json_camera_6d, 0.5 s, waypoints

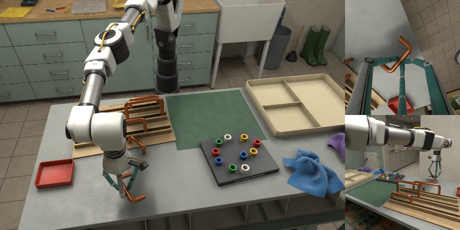R -157 245 843, -1 73 69, -74 46 -50, 8, tips 0 -18 198, 1 5 198, -7 4 197. Base. Camera 814, 1 -73 -69
{"arm": {"position": [-0.157, 0.245, 0.843], "rotation": [0.674, 0.513, -0.531, -0.738, 0.456, -0.497], "gripper": 0.008, "thumb": [0.000, -0.018, 0.198], "index": [0.001, 0.005, 0.198], "middle": [-0.007, 0.004, 0.197]}, "base": [0.000, 0.000, 0.000]}

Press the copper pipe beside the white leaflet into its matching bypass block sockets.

{"arm": {"position": [-0.157, 0.241, 0.842], "rotation": [0.674, 0.514, -0.531, -0.738, 0.457, -0.496], "gripper": 0.007, "thumb": [0.000, -0.002, 0.193], "index": [-0.016, -0.009, 0.188], "middle": [0.008, -0.005, 0.191]}, "base": [0.000, 0.000, 0.000]}
